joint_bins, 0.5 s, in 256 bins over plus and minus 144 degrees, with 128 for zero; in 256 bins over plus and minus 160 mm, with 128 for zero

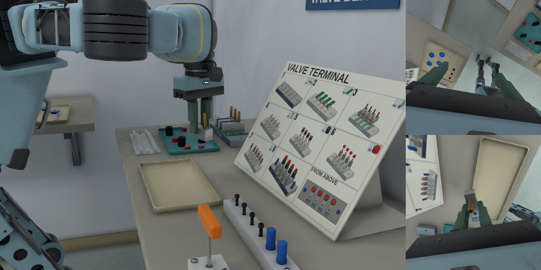R joints 120 82 -101 124 -92 86 -56, 374 -395 130, 0 0 -100, -99 -15 0, 21. L joints 10 128 45 121 -44 92 -129, 330 279 391, 0 0 -100, 0 -100 0, 110. Torso joints 442. Base. Camera -84 -1206 381, 48 83 -28, 87 -50 -1

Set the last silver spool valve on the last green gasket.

127 107 129 119 130 126 117 26 128 128 128 128 128 128 128 255 127 128 128 128
